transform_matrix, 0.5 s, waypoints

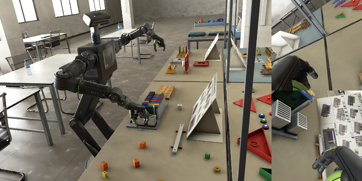R 464 -443 118, 29 -24 -93, 63 78 0, 43, tips 15 18 124, 23 76 125, 6 76 125, -10 41 66, -21 39 60. L 379 448 336, 0 0 -100, -94 -34 0, 35, tips 15 -12 124, 15 -81 126, 6 -43 74, -10 -41 66, -22 -39 59. Base. Camera 855 -1504 756, -33 87 -36, 94 32 -10
right matrix: -0.721 0.629 0.289 0.464 0.582 0.777 -0.238 -0.443 -0.375 -0.003 -0.927 0.118; gripper: 0.043; thumb: 0.015 0.018 0.124; index: 0.023 0.076 0.125; middle: 0.006 0.076 0.125; ring: -0.010 0.041 0.066; little: -0.021 0.039 0.060
left matrix: 0.340 -0.940 0.001 0.379 -0.940 -0.340 -0.005 0.448 0.005 0.001 -1.000 0.336; gripper: 0.035; thumb: 0.015 -0.012 0.124; index: 0.015 -0.081 0.126; middle: 0.006 -0.043 0.074; ring: -0.010 -0.041 0.066; little: -0.022 -0.039 0.059
base: 0.000 0.000 0.000

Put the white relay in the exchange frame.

right matrix: -0.872 0.340 0.351 0.536 0.317 0.940 -0.123 -0.257 -0.372 0.004 -0.928 0.118; thumb: 0.015 0.017 0.124
left matrix: 0.340 -0.940 0.001 0.380 -0.940 -0.340 -0.006 0.449 0.006 0.001 -1.000 0.336; little: -0.021 -0.038 0.059
